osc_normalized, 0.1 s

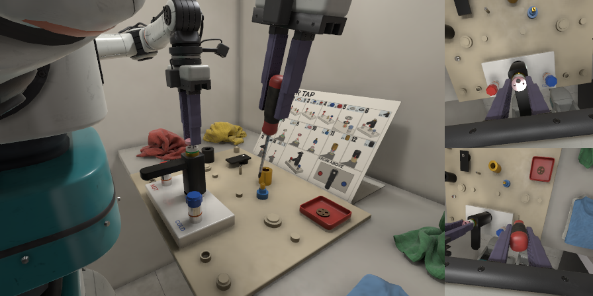R 395 -112 303, 0 21 -98, 0 -98 -21, 29. L 335 98 201, 0 0 -100, -1 -100 0, 30. Base. Camera 117 -397 382, 49 79 -36, 85 -53 -2

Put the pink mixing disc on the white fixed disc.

[0.000, 0.000, 0.000, 0.000, 0.000, 0.000, 1.00, -0.004, -0.001, -0.007, 0.000, 0.000, 0.000, 0.64, 0.000, 0.000, 0.000]
